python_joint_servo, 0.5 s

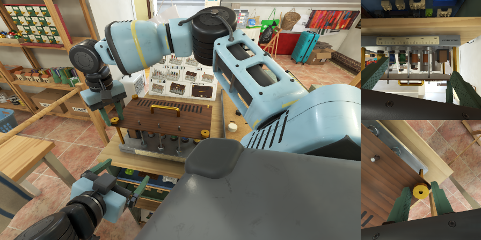R joints -39 142 61 84 112 -81 49, 570 -266 1006, -2 -1 -100, 18 98 -1, 36. L joints 105 15 -99 116 -157 39 -130, 411 -170 955, 33 -83 -45, 94 26 20, 110. Torso joints 418. Base. Head -55 40. Camera 157 -70 1335, 44 -63 -64, -82 -57 0
right.servo_j([-0.683, 2.487, 1.058, 1.462, 1.949, -1.411, 0.863])
right.gripper.move(0.036)
left.servo_j([1.831, 0.253, -1.724, 2.026, -2.747, 0.685, -2.267])
left.gripper.move(0.110)
torso.move(0.418)
base.move(0.000, 0.000, 0.000)
head.move(-0.960, 0.697)

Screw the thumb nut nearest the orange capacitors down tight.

right.servo_j([-0.683, 2.488, 1.058, 1.461, 1.950, -1.411, 0.863])
right.gripper.move(0.030)
head.move(-0.958, 0.697)
